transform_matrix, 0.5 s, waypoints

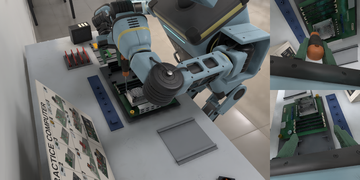R 397 -137 130, 0 82 -57, 100 1 0, 90. L 405 25 210, 0 2 -100, -84 55 1, 32. Base. Camera 659 735 732, -29 -69 -66, -92 40 -2
right matrix: -0.005 1.000 -0.003 0.397 0.573 0.006 0.820 -0.137 0.820 0.003 -0.573 0.130; gripper: 0.090
left matrix: -0.548 -0.836 -0.004 0.405 -0.836 0.548 0.016 0.025 -0.011 0.012 -1.000 0.210; gripper: 0.032
base: 0.000 0.000 0.000

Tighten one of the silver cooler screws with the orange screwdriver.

right matrix: -0.002 1.000 -0.006 0.397 0.565 0.006 0.825 -0.137 0.825 -0.001 -0.565 0.130
left matrix: -0.677 -0.736 -0.004 0.404 -0.736 0.677 0.020 0.024 -0.012 0.017 -1.000 0.209; gripper: 0.000
base: -0.001 0.000 -0.001
